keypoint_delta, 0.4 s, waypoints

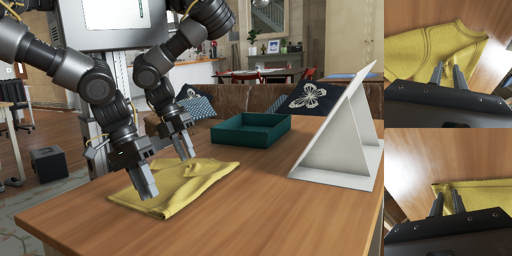R -123 296 613, 34 91 -25, -73 42 54, 22. L -39 295 842, 32 92 -24, 73 -40 -55, 25. Base. Camera 338, -2 24 97, 100 8 0

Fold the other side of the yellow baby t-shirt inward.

R499447501459528529438509544 L500446500458530532441508544 B500500500
